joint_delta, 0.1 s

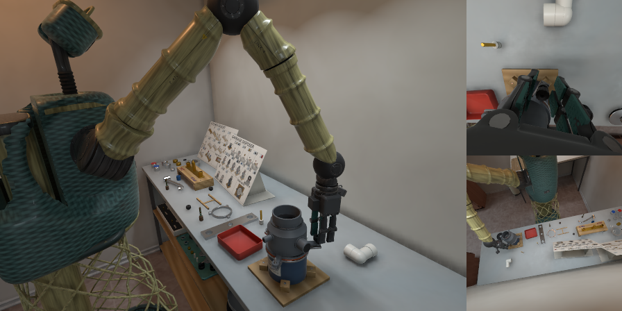R joints 146 32 -28 109 -15 -30 -2, 551 -621 148, -3 3 -100, -43 -90 -1, 32. Torso joints 660. Base. Camera -89 -1032 667, 57 75 -32, 78 -62 -7

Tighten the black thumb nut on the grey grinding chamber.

R520526517505419490387500 B500500500
